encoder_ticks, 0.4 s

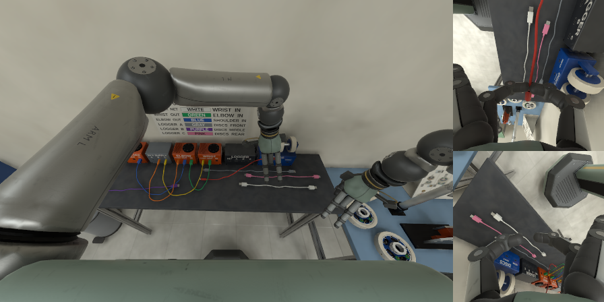R joints 95 93 -101 129 -78 2 -18, 347 -400 165, 5 16 -98, -80 59 6, 15, tips 0 -17 129, 23 103 129, 0 15 130, -23 103 129. L joints 101 -9 -104 75 -67 18 -4, 490 -174 204, -5 -18 -98, 100 -1 -5, 0, tips 0 11 128, 23 -102 130, 0 -6 130, -23 -103 129. Torso joints 848. Base. Head 0 51. Camera 131 -3 708, 63 0 -78, 0 -100 0
3128,3111,900,3515,1166,2069,1841,15,0,-17,129,23,103,129,0,15,130,-23,103,129,3197,1946,864,2899,1287,2253,2008,0,0,11,128,23,-102,130,0,-6,130,-23,-103,129,848,0,0,2048,2049,2628

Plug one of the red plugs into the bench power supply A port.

3129,3111,902,3516,1163,2071,1842,15,0,-17,129,23,103,129,0,15,130,-23,102,130,3285,1947,904,2908,1246,2331,2026,0,0,2,123,23,-102,129,0,8,121,-23,-105,127,846,0,0,2048,2050,2627
